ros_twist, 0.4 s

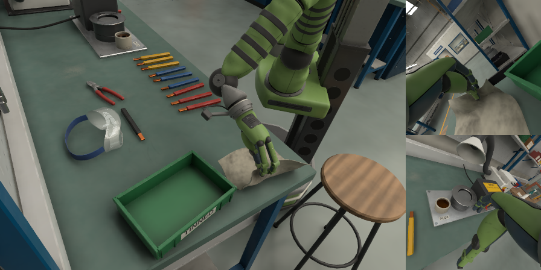R 681 34 216, 0 0 -100, 100 0 0, 118, tips 15 -28 141, 23 110 144, 6 110 144. L 149 773 59, -41 21 -89, 58 -69 -44, 2, tips 15 -34 147, 23 -50 143, 6 -52 143. Camera 251 1271 599, 9 -73 -68, -97 -20 9

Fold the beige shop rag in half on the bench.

right_twist: {linear: {x: 0.000, y: 0.000, z: 0.000}, angular: {x: 0.00, y: 0.00, z: 0.00}}
right_gripper: {position: 0.118}
right_thumb: {thumb_x: 0.000, thumb_y: 0.000, thumb_z: 0.000}
right_index: {index_x: 0.000, index_y: 0.000, index_z: 0.000}
right_middle: {middle_x: 0.000, middle_y: 0.000, middle_z: 0.000}
left_twist: {linear: {x: 0.054, y: -0.053, z: 0.002}, angular: {x: 0.43, y: 0.41, z: -0.11}}
left_gripper: {position: 0.000}
left_thumb: {thumb_x: 0.000, thumb_y: 0.000, thumb_z: 0.000}
left_index: {index_x: 0.000, index_y: 0.000, index_z: 0.000}
left_middle: {middle_x: 0.000, middle_y: 0.003, middle_z: 0.001}
